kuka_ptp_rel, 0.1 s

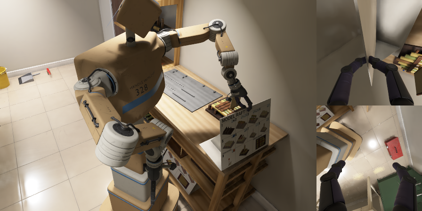R joints 98 38 -124 127 -67 -11 -125, 280 -287 203, -1 -6 -100, 49 -87 5, 119, tips 0 -68 146, 0 67 147. L joints 107 38 -123 103 -53 -25 127, 529 307 298, 57 7 -82, -76 43 -49, 0, tips 0 3 145, 0 -6 145. Torso joints 670. Base. Camera 539 -728 1010, -38 70 -60, 88 48 1

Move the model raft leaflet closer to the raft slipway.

R: GRIP(119.1)
L: PTP_REL {A1 1.38, A2 0.05, A3 0.78, A4 0.25, A5 -1.73, A6 1.32, A7 0.38}
